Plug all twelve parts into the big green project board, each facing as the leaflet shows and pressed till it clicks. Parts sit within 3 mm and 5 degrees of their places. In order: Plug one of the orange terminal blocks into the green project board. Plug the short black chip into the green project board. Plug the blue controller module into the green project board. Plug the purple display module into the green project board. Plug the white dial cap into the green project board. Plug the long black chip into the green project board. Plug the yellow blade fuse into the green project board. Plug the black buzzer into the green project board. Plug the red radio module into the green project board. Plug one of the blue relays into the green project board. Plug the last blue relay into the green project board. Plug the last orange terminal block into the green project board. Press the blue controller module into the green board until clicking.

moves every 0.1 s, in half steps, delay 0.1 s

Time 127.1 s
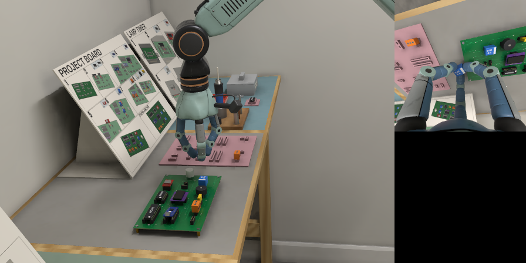C521 R491611501501600503413502451014t500485646i512507645m487508646e565506501

R470508444501536502500
R479512460
R487516477m512490492
R493520490498500501500
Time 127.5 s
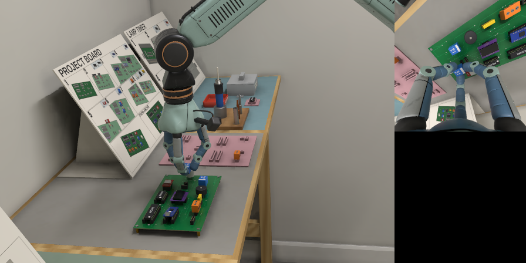C521 R485613490501600503405502470014t500485646i512507645m487508646e561511497

R495516497
R498508501
hold
hold
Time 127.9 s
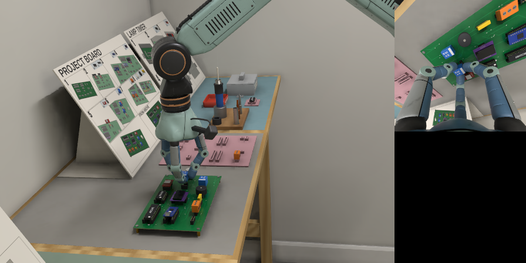C521 R485616489501600503405502470014t500485646i512507645m487508646e560512497

hold
R500502500
hold
hold
hold
